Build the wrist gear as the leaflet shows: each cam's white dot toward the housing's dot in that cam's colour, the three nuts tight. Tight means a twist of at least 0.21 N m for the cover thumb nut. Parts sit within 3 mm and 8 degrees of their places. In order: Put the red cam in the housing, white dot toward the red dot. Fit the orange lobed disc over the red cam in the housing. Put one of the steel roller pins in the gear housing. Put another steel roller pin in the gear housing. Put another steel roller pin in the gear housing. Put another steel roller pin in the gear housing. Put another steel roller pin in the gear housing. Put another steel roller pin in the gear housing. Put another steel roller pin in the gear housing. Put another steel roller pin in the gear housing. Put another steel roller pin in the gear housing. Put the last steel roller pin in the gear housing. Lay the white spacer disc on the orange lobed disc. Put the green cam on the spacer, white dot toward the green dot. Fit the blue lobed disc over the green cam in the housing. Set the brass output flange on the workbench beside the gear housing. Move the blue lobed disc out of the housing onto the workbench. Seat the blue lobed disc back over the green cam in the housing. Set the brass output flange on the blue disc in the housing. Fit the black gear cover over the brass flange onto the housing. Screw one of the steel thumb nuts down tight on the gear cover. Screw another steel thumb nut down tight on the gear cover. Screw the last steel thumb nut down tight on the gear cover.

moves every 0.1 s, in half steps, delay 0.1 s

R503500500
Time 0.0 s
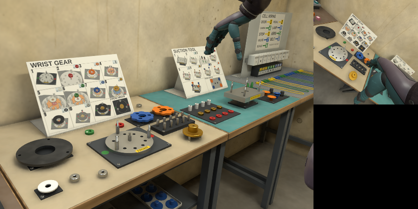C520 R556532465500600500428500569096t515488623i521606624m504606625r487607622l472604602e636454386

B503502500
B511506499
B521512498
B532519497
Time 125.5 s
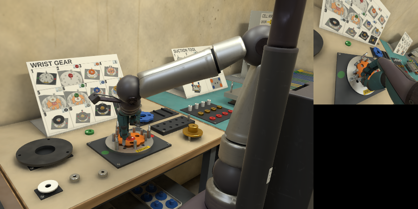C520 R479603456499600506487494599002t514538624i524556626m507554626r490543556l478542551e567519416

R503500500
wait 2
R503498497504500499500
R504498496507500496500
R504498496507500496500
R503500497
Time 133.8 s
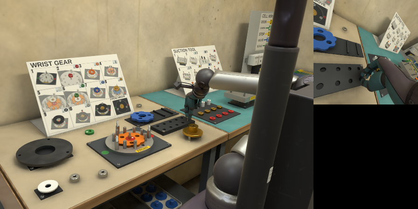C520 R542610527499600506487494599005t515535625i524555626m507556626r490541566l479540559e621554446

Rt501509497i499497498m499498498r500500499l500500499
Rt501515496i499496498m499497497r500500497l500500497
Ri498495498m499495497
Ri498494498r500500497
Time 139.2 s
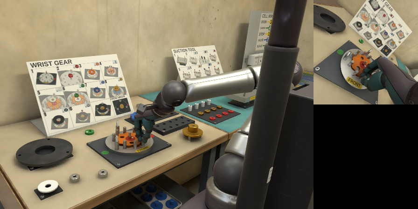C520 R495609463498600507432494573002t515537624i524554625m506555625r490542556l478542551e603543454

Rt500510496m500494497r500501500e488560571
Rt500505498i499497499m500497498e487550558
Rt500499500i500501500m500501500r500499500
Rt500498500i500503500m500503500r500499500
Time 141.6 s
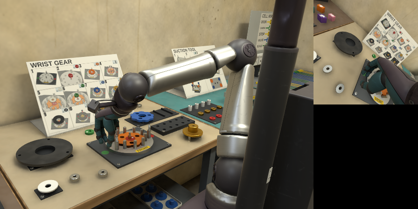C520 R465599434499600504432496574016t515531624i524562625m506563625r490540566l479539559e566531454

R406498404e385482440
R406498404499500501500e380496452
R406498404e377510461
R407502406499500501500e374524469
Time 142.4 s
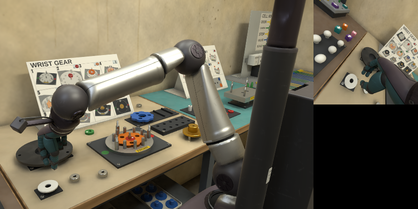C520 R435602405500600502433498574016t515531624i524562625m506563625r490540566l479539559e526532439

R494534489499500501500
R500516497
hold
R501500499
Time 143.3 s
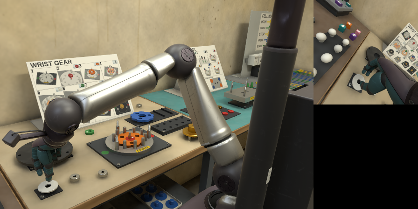C520 R433608402499600501433498574029t515525624i524569626m506569625r490540566l479539559e520535438

R506504494
R504512499
R503520500
R503526500
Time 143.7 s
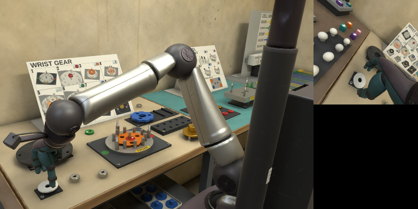C520 R434609401499600501433498574064t515507624i524587626m506586625r490540566l479539559e520535438

R503530500
R503528500
R503522500
hold
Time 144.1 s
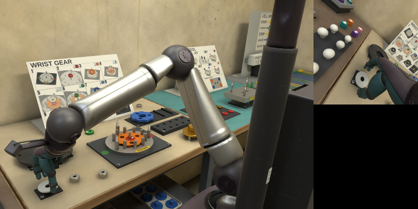C520 R434614401499600501433498574065t515507624i524587626m506587625r490540566l479539559e518536438

hold
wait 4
R504498501
hold
hold
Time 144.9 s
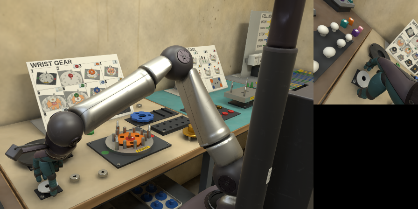C520 R434615401499600501433498574065t515507624i524587626m506587625r490540566l479539559e518536438

R504498501
hold
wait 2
Rt500507500i500496500m500495500
hold
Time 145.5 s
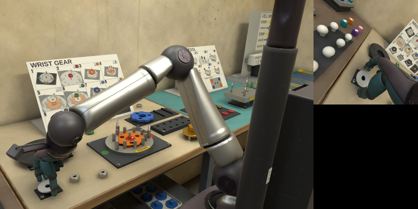C520 R434615401499600501433498574064t515507624i524587626m506586625r490540566l479539559e518536438

Ri500496500m500495500
Rt500505500i500496500m500495500
Ri500495500m500495500
Rt500504500m500495500
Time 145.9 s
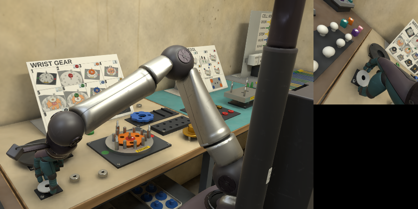C520 R434615401499600501433498574051t515515624i524581626m506580625r490540566l479539559e518536438

Rt500503500i500495500m500495500
Rt500499500i500495500m500501500
Rt501500500i500499500m500499500
Rt501506499i499498499m500498499r500500499
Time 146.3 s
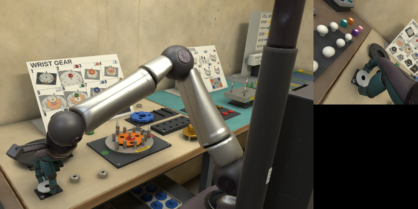C520 R434615401499600501433498574048t515514624i524577626m506577625r490540566l479539559e518536438

Rt501512499i499497499m500495499r500500497l500500498
Rt501513499i499495499m500494499l501500497
Rt500511499r500500497
Rt500511499i500493500m500494499r500500497l501501498
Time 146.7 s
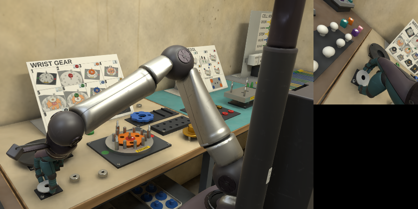C520 R434615401499600501433498574045t515517624i524578625m506576625r490540563l479539557e518536438

R503496500i500493499r500500497l501500498
R503480500r500500497l500500498e504498504
R504458501i499494499r500500497l500500498e514492503
R508426509t501512498i499494499m500494498l500500498e533480502
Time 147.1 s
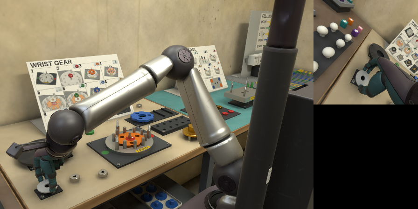C520 R434614402499600501433499574036t515522624i524573625m506573625r490540560l479540555e518536438

R518408521t501507499i500495500m500495500r500501497l500501498e552472502
R538416550t500505499i500495500m500495500l500501498e582464509
R499518496t499498502i500498501m500498502r500500508l500499507e486508500
Rt499498502i500498501m500497501
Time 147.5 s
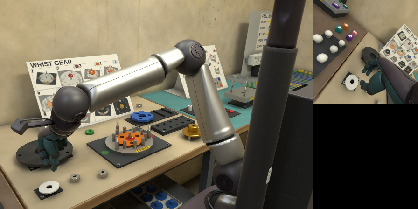C520 R437601406499600501433498574021t516531623i523567625m506567624r490541557l479541552e526531439

Rt499499502i500497501m500497501
Rt500504500i500496500m500495500
Rt500505500i500494500m500495500
Rt500506500i500494500m500495500
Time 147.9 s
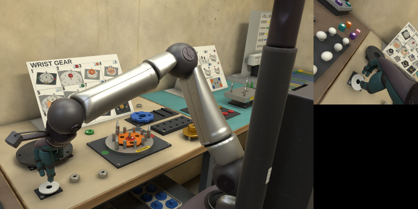C520 R434608402499600501433498574018t515530625i523564626m506563625r490540566l479539560e521534438

Ri500495500m500495500
Rt500505500i500494500m500495500
Rt500505500i500494500m500495500
Rt500505500i500494500m500495500
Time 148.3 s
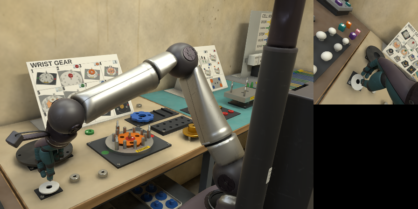C520 R434608402499600501433498574006t515536625i523557626m506557626r490540566l479539560e521534439

R503494500t500490500i500510500m500511500
R504484499t500477500i500522500m500519500
R506480494t500469500i501530500m500525500
R509494489500500503500i500523499m500522499
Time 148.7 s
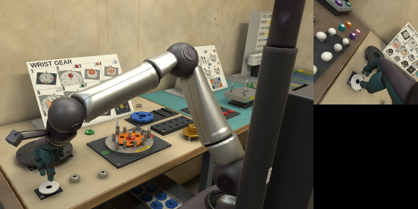C520 R434607402499600501433498574029t515525625i524569626m506568626r490540566l479539560e521534438

R509508486i500513499m500515499
hold
Rm500503500
hold
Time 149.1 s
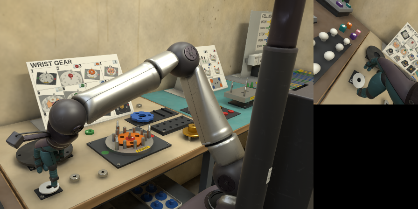C520 R435608400498600501433498574064t515507625i524587625m506586625r490540566l479539560e522533437

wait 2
R503520500
R503538500500498500500
R504546499
R503536500
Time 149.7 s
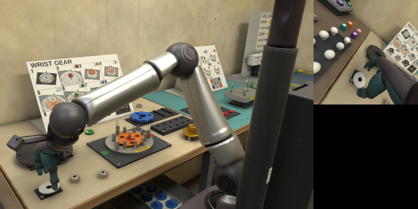C520 R435610400498600501433498574065t515507625i524587625m506587625r490540566l479539560e521534437

R504522501
Re491508506
R503502500
hold
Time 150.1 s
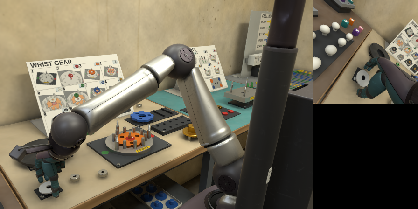C520 R435615400498600501432498573065t515507625i524587625m506587625r490540566l479539560e519535438

hold
Rt500503499i500495500m500495500
hold
Rt500504499i500495500m500495500
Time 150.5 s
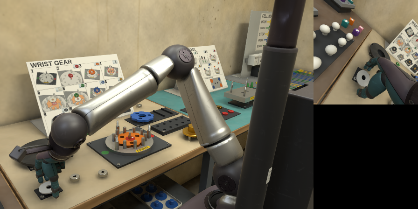C520 R435615400498600501432498573064t515507625i524586625m506586625r490540566l479539560e519535438

Rt500505500i500495500m500495500
Rt500505500i500495500m500495500
Rt500505500i500495500m500495500
Rt500504500i500495500m500495500
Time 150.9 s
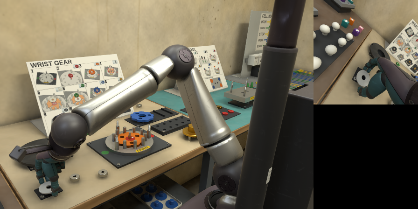C520 R435615400498600501432498573051t515513624i524579625m506579625r490540566l479539560e519535438

Rt500499500i500499500m500496500
Rt500500501m501500500
Rt500506500i500498500m500499500r500500499l500500499
Rt501511499i499496499m500498499r500500497l500500497
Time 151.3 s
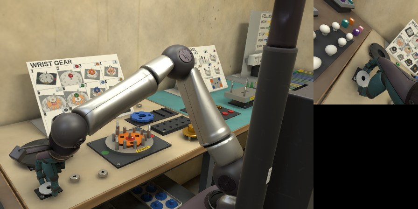C520 R435615400498600501432498573048t515513624i524577625m506576625r490540566l479539560e519535438

Rt501513498i499494499m500496499l501500497
Rm500495499r500500497
Ri500492500m500494499r500500497l501501497
Rt500511499
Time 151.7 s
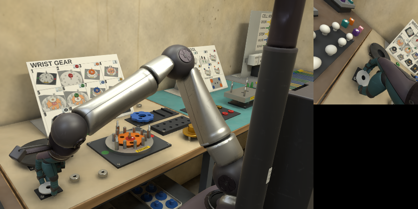C520 R435615400498600501432498573045t515516624i524577625m506576625r490540563l479539557e519535438

R503488500i499492499r500500497
R503468500i499493499r500500497l500500498
R506440506
R511412514i499494499r499501497l500500498e544476499
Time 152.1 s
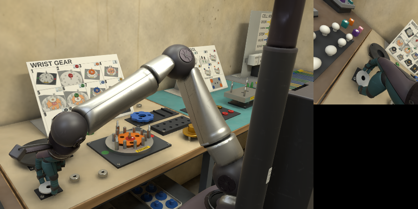C520 R435614400498600501432498573045t515515624i524575626m506575625r491540560l479540554e519535438

R528410537e566470505
R548428565e595464514
R566456595t501512498r500501499l500501499e617462517
R577480610e629466514
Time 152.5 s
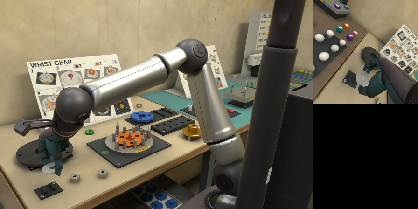C520 R439601405498600501432498573045t515515624i524576626m506575625r490541557l479540552e530530439

R580492615e627474512
R581498614r500501499l500501499e621488518
R580500615e614502534
R581500620e608518550
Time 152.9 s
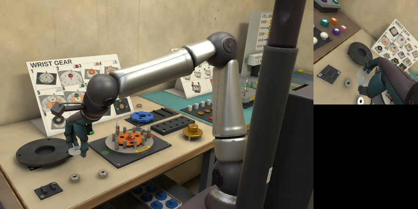C520 R451598424498600501432498573045t515516624i524576626m506575625r490542557l478541551e551525442

R582498621e605532565
R582498621e607544569
R584498620e607552566
R584500620e606558559
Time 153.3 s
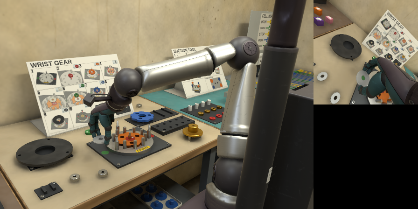C520 R464598443498600501432498573045t515516624i524576626m506575625r490542556l478542551e569529451

R580500615e600560548
R574506607e592558536
R561516588
R543532561
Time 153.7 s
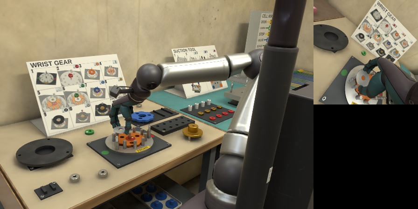C520 R477599463498600501432498573045t515516624i524576626m506575625r490542556l478542551e586539460

R525538534
R511528514
hold
hold
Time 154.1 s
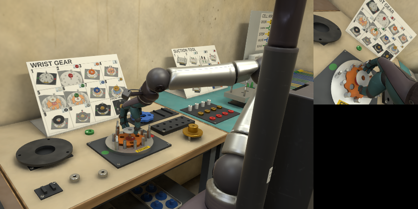C520 R483604471498600501432498573045t515516624i524576626m506575625r490542556l478542551e592544462

hold
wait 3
R499500499
hold
hold
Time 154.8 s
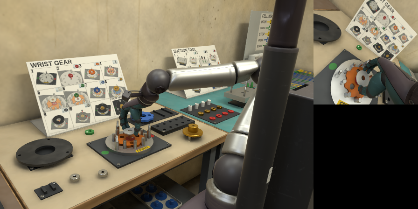C520 R482604471498600501432498573045t515516624i524576626m506575625r490542556l478542551e592544462

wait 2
R501500501500500503500
R501504501500500506500
R501506501
R501510499
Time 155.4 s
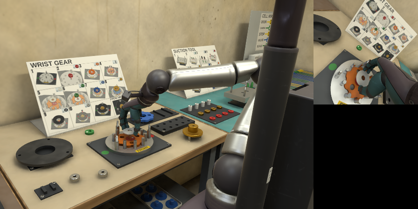C520 R482605471497600501432497574045t515516624i524576626m506575625r490542556l478542551e592544462

R500512497t502512499r500501500
R500512497
R501512499
R501510499
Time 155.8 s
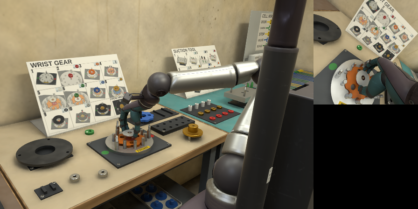C520 R482607471496600501432496573045t516516624i524576626m506575625r490543556l478542551e593544462

R501512499
R501512499
R501512499
R501512499
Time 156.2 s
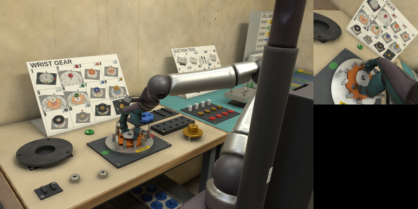C520 R482609471496600501432496573045t516516624i524576626m506575625r490543556l478542551e592544462

hold
hold
hold
Rt500510499i500495499m500496499
Rt500504500i500498500m500499500
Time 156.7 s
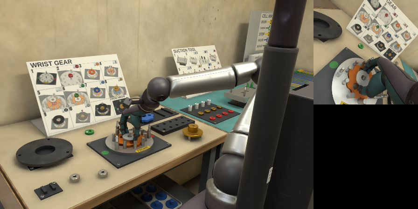C520 R482610471496600501432496573045t516516624i524576626m506575625r490543556l478542551e592544463

Rt500499500i500501500m500501500
Rt500497500i500503500m500503500
Rt500495500i500505500m500505500
Rt500493500i500507500m500508500r500500503l500499501
